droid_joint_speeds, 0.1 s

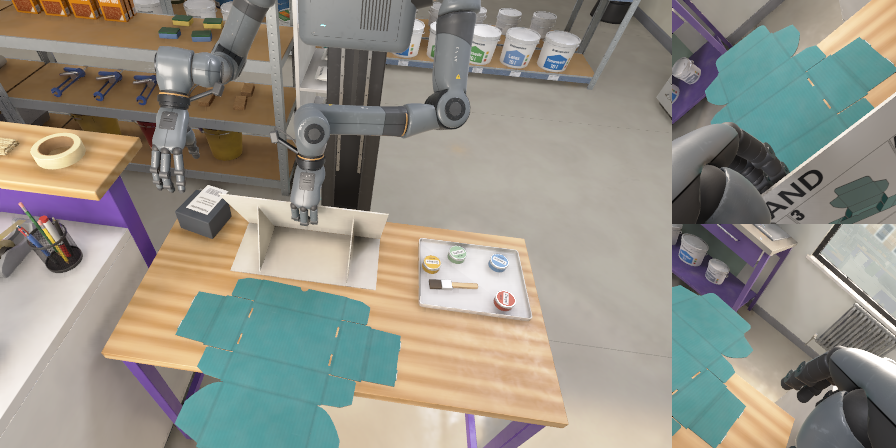R joints -9 29 2 129 23 -80 14, 480 -339 1153, 0 0 -100, 100 -1 0, 96, tips 17 -13 122, 29 106 123, 6 107 125, -18 107 121. L joints 33 13 -63 96 21 -91 72, 445 -75 1039, -37 0 -93, -93 1 37, 40, tips 17 -16 124, 26 -72 125, 6 -72 125, -15 -73 121. Torso joints 922. Base. Camera 1148 67 1752, -68 -6 -73, -12 99 3

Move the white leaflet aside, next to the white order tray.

[0.00, 0.00, 0.00, 0.00, 0.00, 0.00, 0.00, 0.00, 0.000, 0.000, 0.000, 0.000, 0.000, 0.000, 0.000, 0.000, 0.000, 0.000, 0.000, 0.000, 0.00, 0.00, 0.00, 0.00, 0.00, 0.00, 0.00, 0.68, 0.000, -0.016, 0.000, -0.006, 0.015, 0.000, 0.000, 0.016, 0.000, 0.001, 0.016, 0.000, 0.000, 0.000, 0.000, 0.00]
